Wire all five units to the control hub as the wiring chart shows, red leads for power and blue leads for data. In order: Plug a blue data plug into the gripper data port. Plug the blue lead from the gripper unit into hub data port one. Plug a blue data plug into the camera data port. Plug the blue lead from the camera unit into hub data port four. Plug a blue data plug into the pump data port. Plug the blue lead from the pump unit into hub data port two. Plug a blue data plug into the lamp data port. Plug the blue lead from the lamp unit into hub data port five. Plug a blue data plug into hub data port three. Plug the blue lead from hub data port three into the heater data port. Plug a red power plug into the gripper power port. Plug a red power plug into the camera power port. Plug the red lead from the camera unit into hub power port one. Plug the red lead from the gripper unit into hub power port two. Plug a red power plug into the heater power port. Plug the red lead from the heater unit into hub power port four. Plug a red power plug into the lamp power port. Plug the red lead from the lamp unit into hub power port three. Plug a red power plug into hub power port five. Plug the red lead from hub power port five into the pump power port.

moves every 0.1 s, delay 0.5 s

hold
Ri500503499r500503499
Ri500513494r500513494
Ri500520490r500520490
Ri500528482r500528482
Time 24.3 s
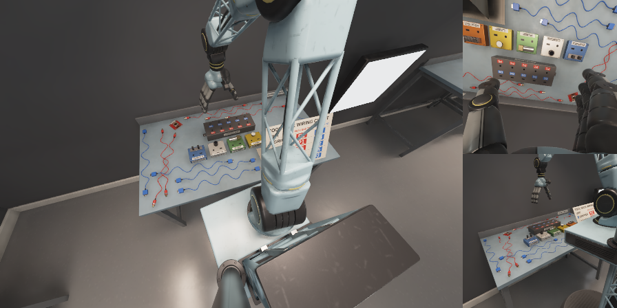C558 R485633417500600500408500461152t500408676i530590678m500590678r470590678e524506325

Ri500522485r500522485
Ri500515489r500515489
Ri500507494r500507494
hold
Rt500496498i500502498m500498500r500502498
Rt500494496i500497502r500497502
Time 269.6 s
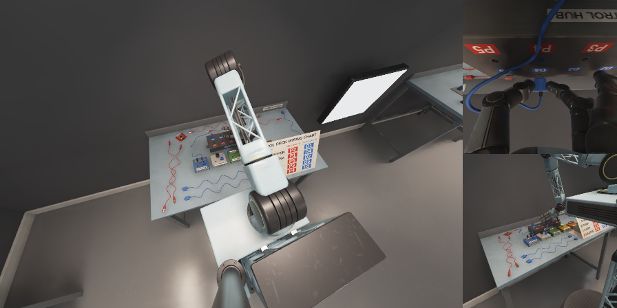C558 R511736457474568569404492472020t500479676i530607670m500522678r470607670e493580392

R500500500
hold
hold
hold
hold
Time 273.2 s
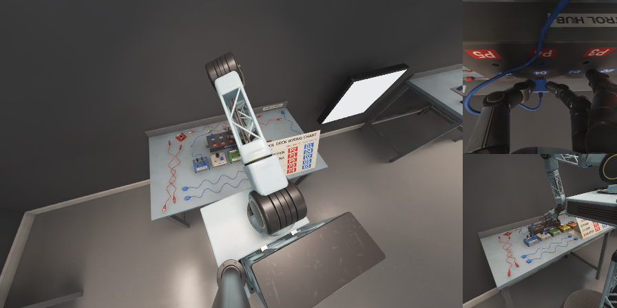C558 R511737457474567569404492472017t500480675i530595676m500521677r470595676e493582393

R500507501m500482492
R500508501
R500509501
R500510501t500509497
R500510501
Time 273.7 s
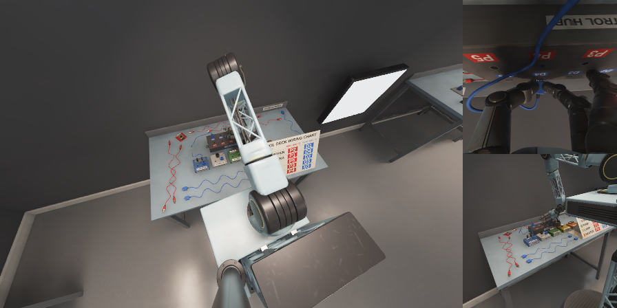C558 R511738457473567569405490472004t500487673i530596675m500514675r470595676e494582394

R499511501
R500501501500500500500
hold
hold
hold
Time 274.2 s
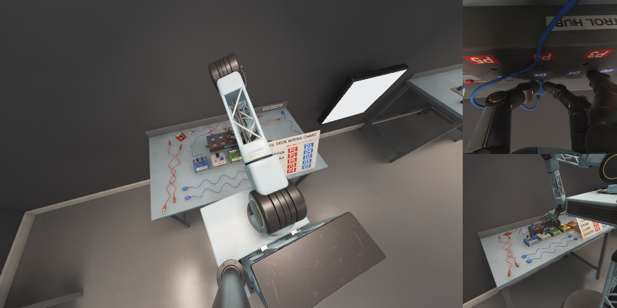C558 R511738457472567569405489472004t500487672i530596675m500515676r470595676e495583395

hold
hold
Rt500506497m500484493
Rt500505498m500487495
Rt500504498m500489495
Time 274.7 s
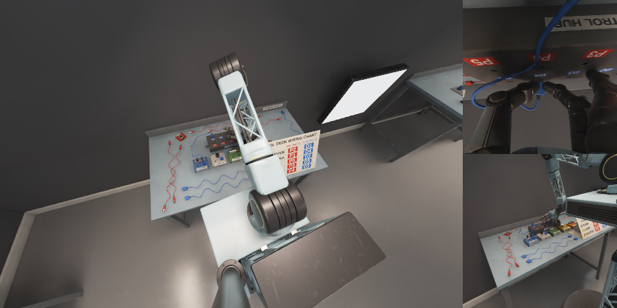C558 R511738456471567569405487472004t500487673i530595676m500515676r470595676e496583394

Rt500503499m500490496
Rt500502499m500491496
hold
R500500500500500500500t500501499m500492497
hold
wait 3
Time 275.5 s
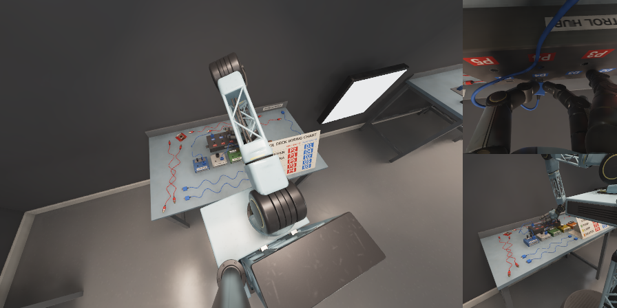C558 R511738456471567569405487472004t500487673i530596676m500515676r470595676e496583394

R500500501t500499500i500504498m500496498r500505497
R500500502501499498500t500491502i500512494m500505501r500517491
Rt500485503i500521488m500512502r500522486
R500500501500500499500t500484503i500520487m500513502r500520486
Rt500486502i500516489r500515488
Rt500493501i500511491r500509493
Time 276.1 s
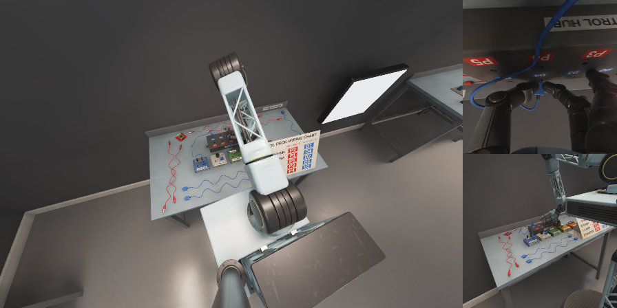C558 R511738456471567569405487473005t500486673i530595676m500514676r470595676e496582394

Rt500498500i500507494r500506496
hold
R500499501t500501500
R499498502
R499497505
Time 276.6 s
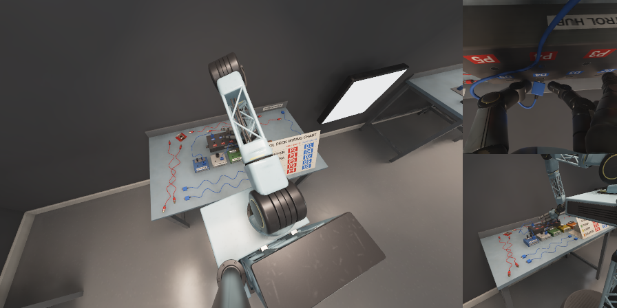C558 R511738457472567569405489472031t500472676i530617663m500526678r470619661e495582394

R498496507
R498497508
R498498507
R498500505
hold
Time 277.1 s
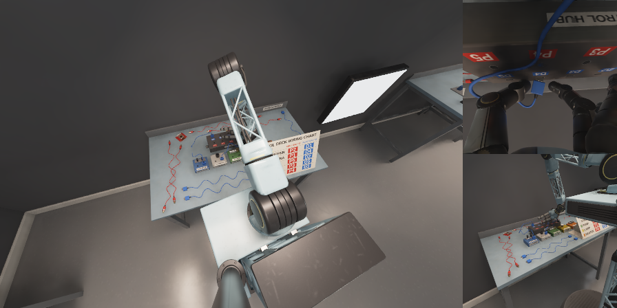C558 R511738457472567569405489472034t500470676i530624657m500527678r470625657e495582394

R500500500
hold
hold
hold
R499500502t500503500m500498500
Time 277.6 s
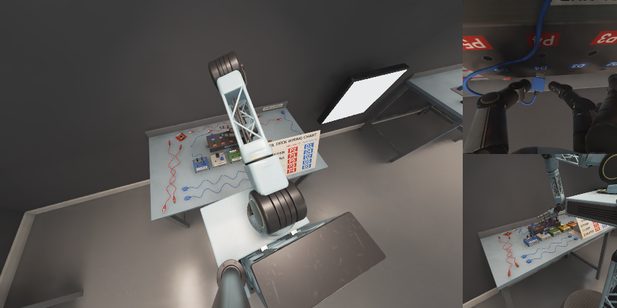C558 R510737461472567569405489472034t500470676i530624657m500527678r470625657e496581393

R499500503t500505500m500496500
R499501502t500505500m500496500
R499501500t500506500m500496500
Rt500506500m500496500
R499500499t500501500m500499500
Rt500503499i500499501m500495499r500499501
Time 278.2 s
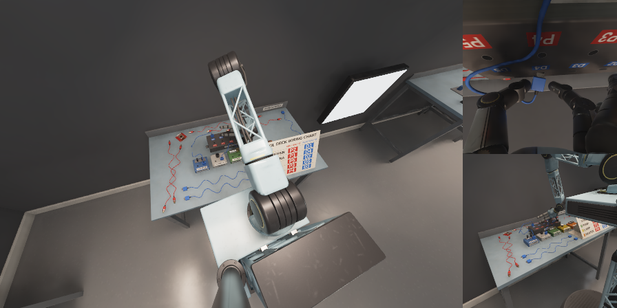C558 R510736461472567569405489472032t500471676i530624657m500527678r470625657e496581393

Rt500506497i500496503m500490496r500496504
Rt500509497i500493506m500486495r500491507
Rt500508497i500492506r500491507
Rt500509497i500492506m500487496r500492506
Ri500492506r500492506
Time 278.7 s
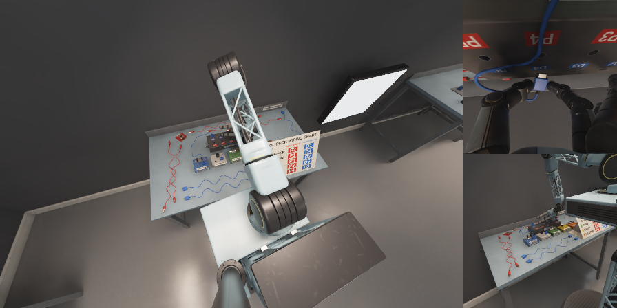C558 R510737461472567569405489472025t500476676i530624657m500524678r470625657e495581393

R500499500i500492505r500492505
R499497500499502502500i500492505r500492505
R499494500498505504500i500492505r500492505
R500491500496508505500i500493504r500492505
R501488500495510506500i500494504r500492504
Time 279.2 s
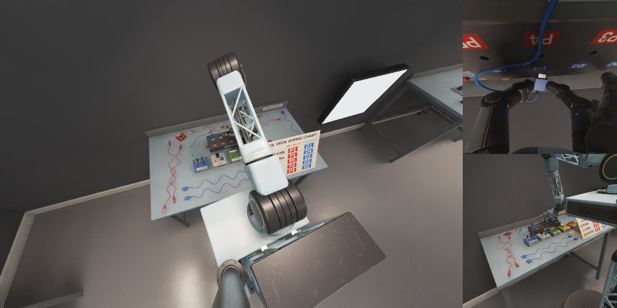C558 R510737461472567569405489472022t500477676i530615664m500522678r470614665e495582393

R500486499494511508500i500493504r500495502
R500486499493512508500
R500485499493512508500i500493503r500496502
R500485499493513508500
R501486499494513508500
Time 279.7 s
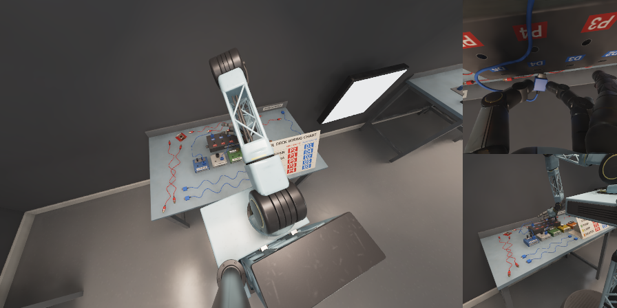C558 R509734461474568568403482481022t500477676i530604671m500522678r470602673e497578393

R501487500494513508500
R501489500494513508500
R503490500495513508500
R503492500496513508500
R504494500496514507500
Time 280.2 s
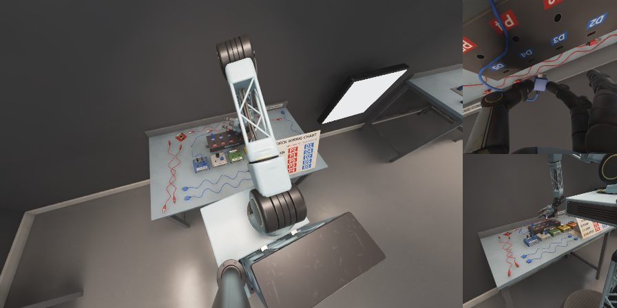C558 R510726461479572566406467506022t500477676i530595675m500522678r470595676e504566389

R503495500495514507500
R503495500496514507500
R504495500496514507500
R504495500496514507500
R504494501496514507500
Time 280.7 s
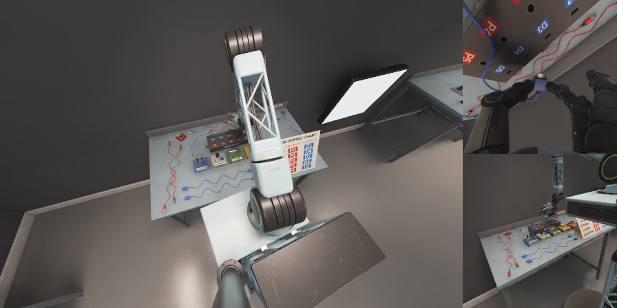C558 R511721461484575564417455532022t500477676i530595676m500522678r470595677e510558387

R503495500496514507500
R503495500496514507500
R504495500496514506500
R505494501496514506500
R504494501496514507500
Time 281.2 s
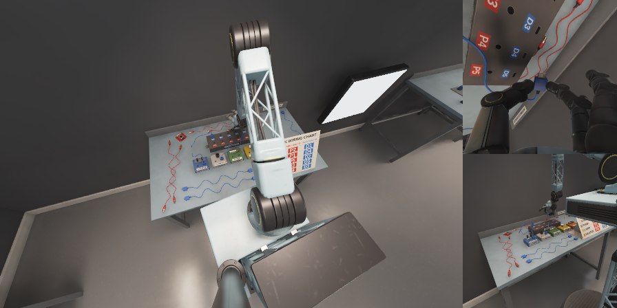C558 R513719461490579561435449556022t500477676i530595676m500522678r470595677e514554385

R504494501496515507500
R504495500496515507500
R503495500496514507500
R504495500496514507500
R505495501496514507500
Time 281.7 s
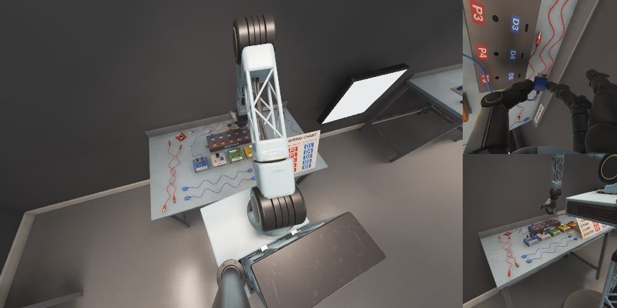C558 R515716461496582557459447574022t500477676i530595676m500522678r470595677e516551383

R504496501497514506500
R504498502497515506500
R503500502498514506500
R503500501499509503500
R502500500
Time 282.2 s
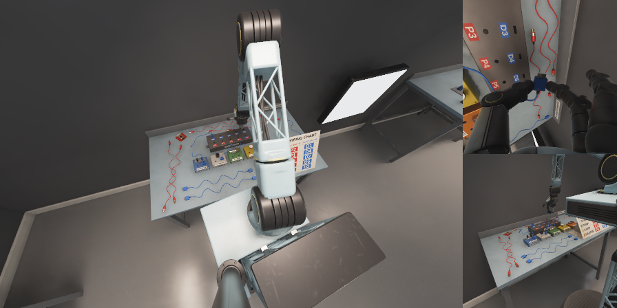C558 R517714461500586552488449585022t500477676i530595676m500522678r470595677e519548381

hold
hold
hold
hold
R501501501499506502500
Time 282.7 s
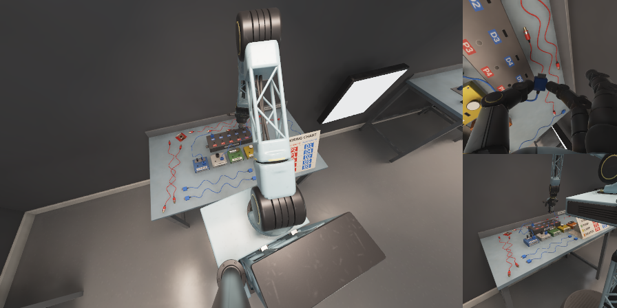C558 R519713461503588548511452587022t500477676i530595676m500522678r470595677e518547380

R503503503499513504500
R504504504499516505500
R505505504500516504500
R505505504500516504500
R504505504500516504500
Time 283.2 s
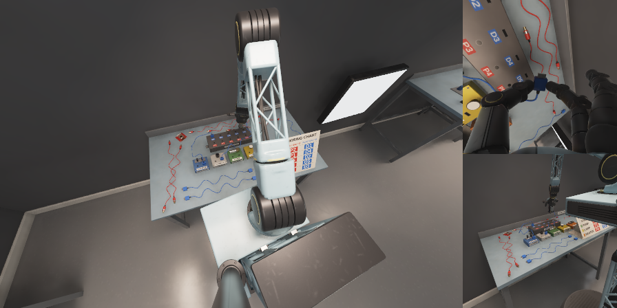C558 R519713462503587548511452587022t500477676i530595676m500522678r470595677e517547380

R504505504499516504500
R505505504499516504500
R504504504500516504500
R505505504500516503500
R505505504499515503500
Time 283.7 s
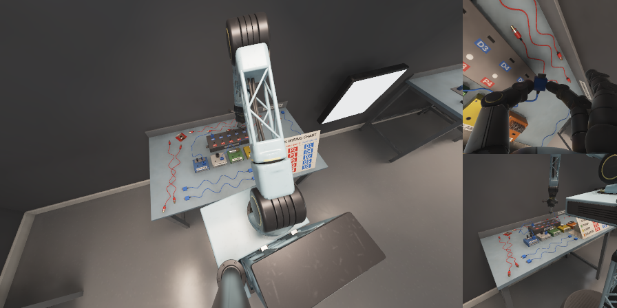C558 R522716464509589545541455580022t500477676i530595676m500522678r470595677e511550381

R504505505499515504500
R505506504500516504500
R505505504500516503500
R503505504500516503500
R503505505500516504500
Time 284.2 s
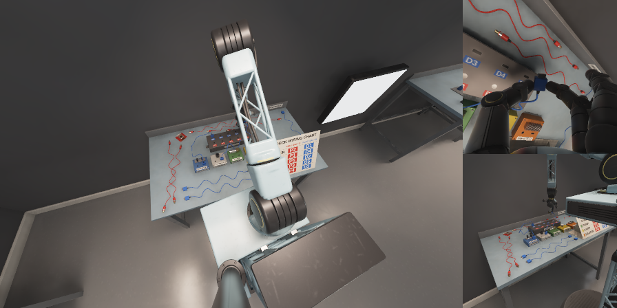C558 R524718466515590541566460564022t500477676i530595676m500522678r470595677e501555382

R505505504499516504500
R506505504500515504500
R503506503500515503500
R503507503501516502500
R503509503501516502500
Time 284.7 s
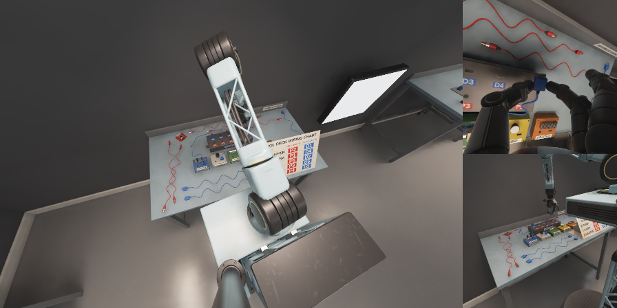C558 R527721468519592535584466542022t500477676i530595676m500522678r470595677e489563382

R503510502501516502500
R503510502501516502500
R502511501502516502500
R502511501502516501500
R503512501502516501500
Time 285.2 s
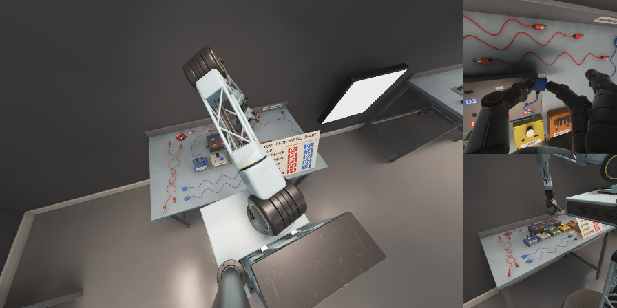C558 R529725470523593529595472515022t500477676i530595676m500522678r470595677e478573382

R502511501501515501500
R501510501501514501500e487525498
R501508501501511501500
R501506500501508501500
R501502501
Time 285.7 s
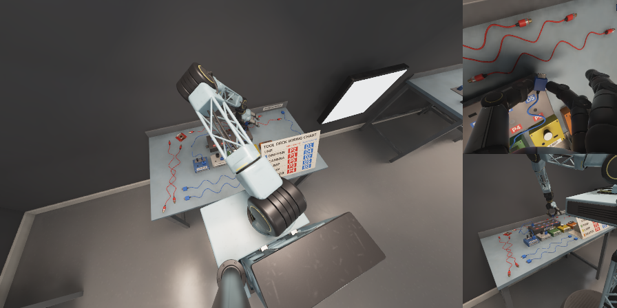C558 R531730471527593524596476485022t500477676i530595676m500522678r470595677e468586382

hold
hold
hold
hold
R501502499
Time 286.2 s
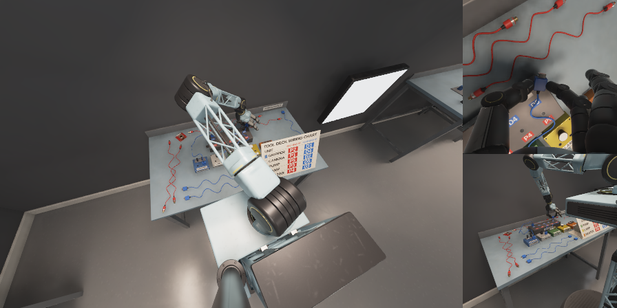C558 R532734471530594519591478465022t500477676i530595676m500522678r470595677e463596381

R501503499
R502503499
R501503500
R501503500
R500502500
R500502500
R500500500
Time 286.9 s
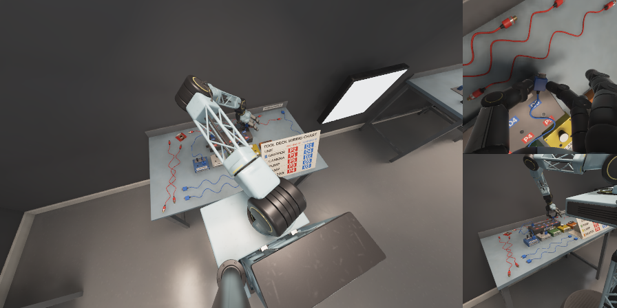C558 R532735471530594519591478465022t500477676i530595676m500522678r470595677e463597382

hold
hold
hold
hold
hold
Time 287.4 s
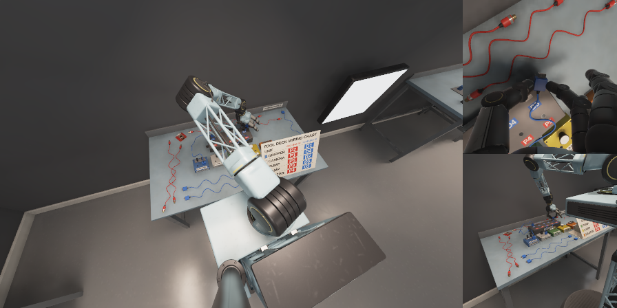C558 R532736471530593520591478465022t500477676i530595676m500522678r470595677e463598382

R500499499500501500500
hold
R500500500
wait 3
Rt500506498m500490496
Rt500502499m500496499
R500501500t500499500m500501500
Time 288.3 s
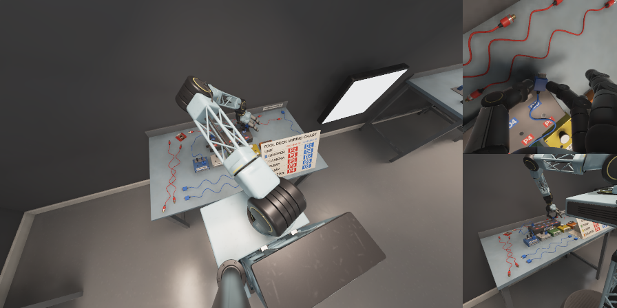C558 R532736471530594519591478465022t500477676i530595676m500522678r470595677e463598382

hold
Rt500499500m500501500
Rt500498500
Rt500495500i500504498m500502499r500504498
hold
Rt500494501m500501500
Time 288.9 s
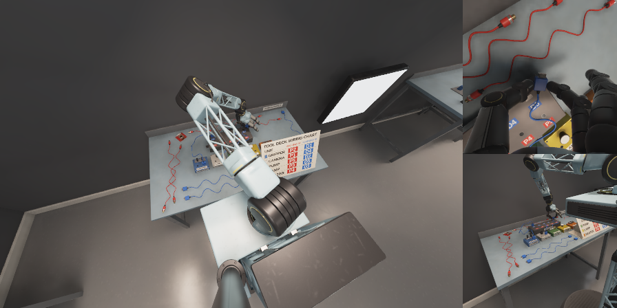C558 R532736471530593519591478465024t500477675i530595676m500524678r470595677e463598382

Ri500505498r500505498
Rt500499501i500515492r500515491
Ri500518489r500516490
Ri500518488r500519487
Ri500512491r500514490
